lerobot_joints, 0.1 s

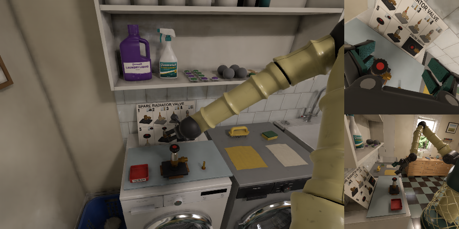R joints 156 48 4 131 36 50 98, 697 -442 279, 74 -29 -61, -16 -95 26, 112. Torso joints 734. Camera 128 -48 759, 75 -46 -49, -52 -85 0
{"j1.pos": 155.9, "j2.pos": 48.3, "j3.pos": 4.0, "j4.pos": 131.1, "j5.pos": 35.7, "j6.pos": 49.8, "j7.pos": 98.2, "grip.pos": 100, "t1.pos": 734.4}

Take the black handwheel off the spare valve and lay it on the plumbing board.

{"j1.pos": 156.1, "j2.pos": 49.3, "j3.pos": 5.4, "j4.pos": 130.9, "j5.pos": 38.1, "j6.pos": 49.2, "j7.pos": 102.7, "grip.pos": 100, "t1.pos": 734.3}
